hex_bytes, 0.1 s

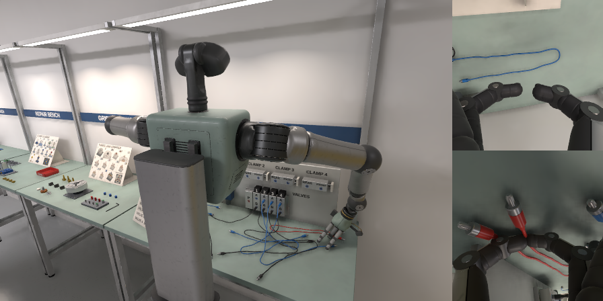R 473 790 1015, -33 91 23, -69 -6 -72, 0, tips 0 -10 129, 23 100 132, 0 5 131, -23 88 140. L -343 590 1380, 5 100 4, -67 0 75, 11, tips 0 15 129, 23 -101 130, 0 -14 131, -23 -101 130. Base. Camera 793, -2 31 95, 100 5 0

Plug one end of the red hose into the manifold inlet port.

800800800800800800FFF8008008008007F2802800800800800800800800800800800800800E94800800800800800800800800800800800800800800800
